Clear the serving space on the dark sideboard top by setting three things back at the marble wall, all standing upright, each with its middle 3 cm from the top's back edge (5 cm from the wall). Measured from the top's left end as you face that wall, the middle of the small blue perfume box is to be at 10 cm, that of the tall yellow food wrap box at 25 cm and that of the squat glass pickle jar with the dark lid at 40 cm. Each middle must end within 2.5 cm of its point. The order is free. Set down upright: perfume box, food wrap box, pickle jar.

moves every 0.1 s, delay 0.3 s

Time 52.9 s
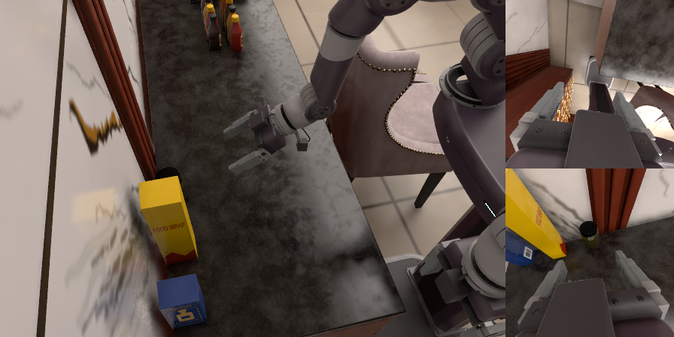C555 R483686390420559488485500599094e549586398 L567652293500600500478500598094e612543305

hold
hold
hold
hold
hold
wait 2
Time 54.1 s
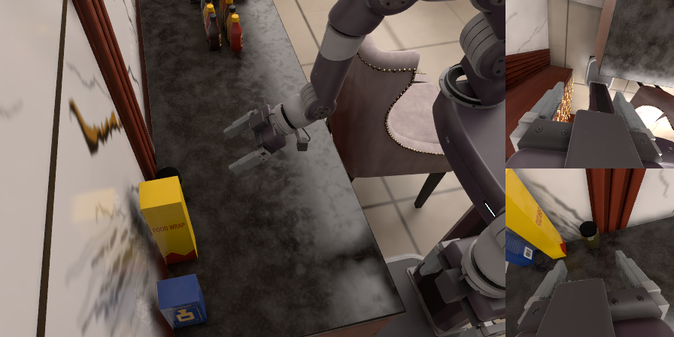C555 R483686390420559488485500599094e549585398 L567652293500600500478500598094e612543306

hold
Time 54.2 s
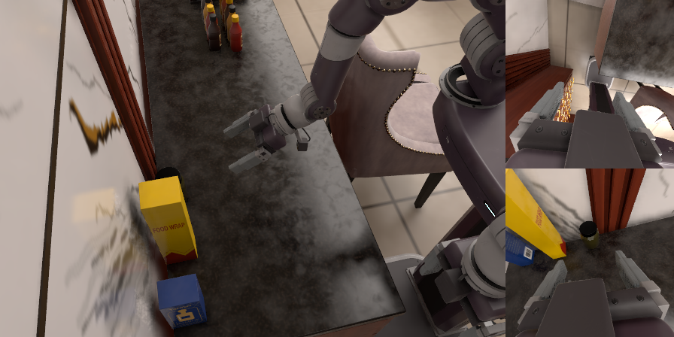C555 R483686390420559488485500599094e549585398 L567652293500600500478500598094e612543306

done
